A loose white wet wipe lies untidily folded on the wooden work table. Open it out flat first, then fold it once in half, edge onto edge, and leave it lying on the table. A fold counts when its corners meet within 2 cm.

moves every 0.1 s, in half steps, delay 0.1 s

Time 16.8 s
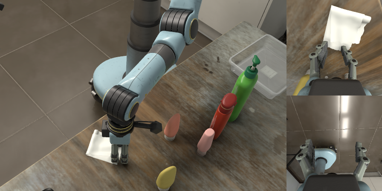C551 R365713480500600500431500572104e421639534 L498699359501600499513501599040e536641429

L482506498500564500500
L475506510500548500500
L470506523500530498500
L465506535500514498500
L461506542
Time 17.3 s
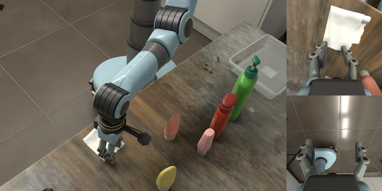C551 R365713480500600500431500572104e421639534 L491699362501600498547501588040e532642431

L461506544
L462506544
L476506529
L490506514
hold
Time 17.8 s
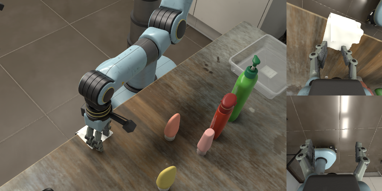C551 R365713480500600500431500572104e421639534 L484699369501600498547501588040e529646436

hold
hold
hold
hold
hold
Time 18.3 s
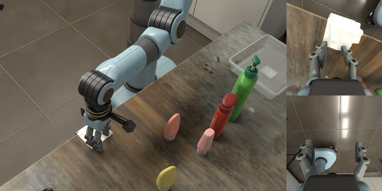C551 R365713480500600500431500572104e421639534 L484699369501600498547501588040e529646436

hold
hold
hold
hold
hold
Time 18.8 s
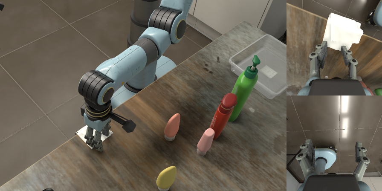C551 R365713480500600500431500572104e421639534 L484699369501600498547501588040e529646436

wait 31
L499506504
L491506512
L483506520
L479506528
L476506529
L479506528
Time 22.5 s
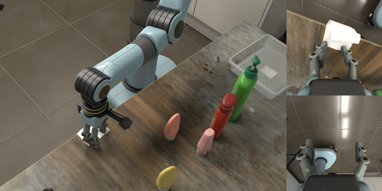C551 R365713480500600500431500572104e421639534 L480699373501600498547501588040e527648438

L479506526
L487506518
hold
hold
hold
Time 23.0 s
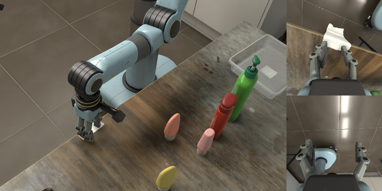C551 R365713480500600500431500572104e421639534 L477699377501600498547501588040e526649440

hold
hold
hold
hold
hold
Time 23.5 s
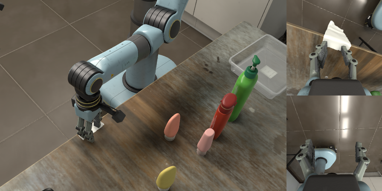C551 R365713480500600500431500572104e421639534 L477699377501600498547501588040e526649440

hold
hold
hold
hold
hold
